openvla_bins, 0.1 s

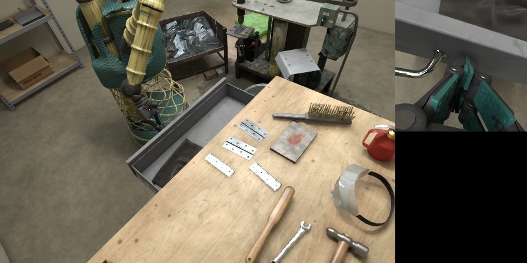R -163 -5 1141, 52 78 35, -68 63 -39, 0. Camera 1673, -13 -62 -77

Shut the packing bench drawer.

132 130 126 124 131 126 0
